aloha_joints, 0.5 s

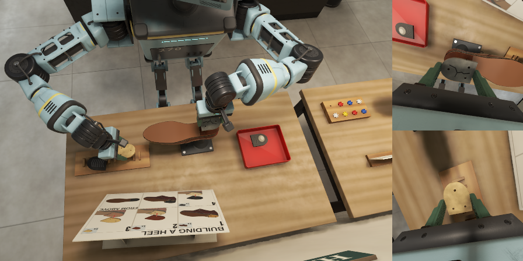R joints 106 65 -83 109 -83 74 -41, 480 -287 866, 2 33 -95, 99 -13 -2, 56. L joints 131 21 -85 99 -77 97 -100, 469 49 1018, 0 0 -100, 1 -100 0, 72. Torso joints 380. Base. Camera 787 -106 1751, -37 12 -92, 17 98 6
[2.292, 0.363, -1.491, 1.723, -1.347, 1.691, -1.751, 0.66, 1.859, 1.142, -1.447, 1.897, -1.446, 1.289, -0.723, 0.51, 0.380, 0.000, 0.000, 0.000]

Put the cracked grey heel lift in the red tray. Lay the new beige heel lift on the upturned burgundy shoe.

[2.302, 0.408, -1.478, 1.711, -1.338, 1.719, -1.802, 0.57, 1.902, 1.130, -1.424, 1.908, -1.429, 1.357, -0.695, 0.42, 0.380, 0.000, 0.000, 0.000]
